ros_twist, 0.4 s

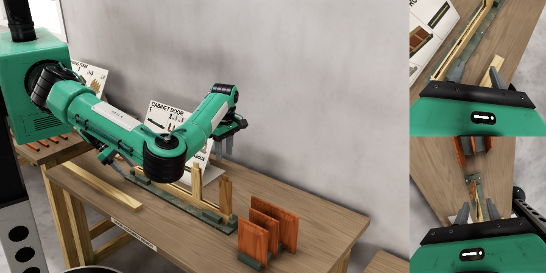R 534 -402 1100, -1 0 -100, -96 -27 1, 42. L 323 -3 910, 46 -48 -75, -78 -62 -8, 58. Base. Camera -114 -1390 1775, 45 77 -46, 85 -52 -3

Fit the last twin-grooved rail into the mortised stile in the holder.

right_twist: {linear: {x: 0.000, y: 0.000, z: 0.000}, angular: {x: 0.00, y: 0.00, z: 0.00}}
right_gripper: {position: 0.042}
left_twist: {linear: {x: 0.023, y: 0.154, z: -0.020}, angular: {x: 0.59, y: 0.39, z: -0.06}}
left_gripper: {position: 0.058}
cmd_vel: {linear: {x: 0.000, y: 0.000}, angular: {z: 0.000}}
